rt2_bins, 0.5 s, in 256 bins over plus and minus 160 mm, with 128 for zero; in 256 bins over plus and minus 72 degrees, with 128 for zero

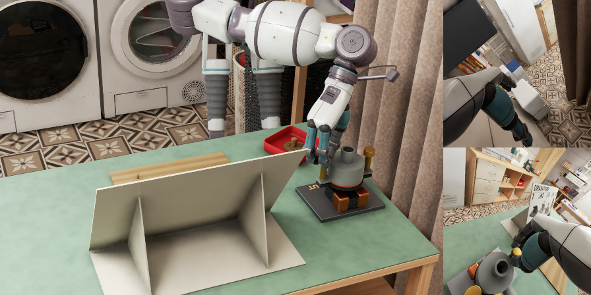R 879 46 141, 1 2 -100, 66 -75 -1, 16, tips 21 40 153, 34 76 154, 9 77 154. L 572 776 198, 0 0 -100, -100 0 0, 119, tips 21 13 152, 30 -130 154, 6 -130 154. Camera 2231 -367 1035, -84 11 -53, 12 99 2

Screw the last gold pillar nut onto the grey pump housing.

0 128 129 128 128 128 121 252 128 128 128 128 128 128 128 128 128 128 128 128 128 128 128 0 128 128 128 128 128 128 128 128 128
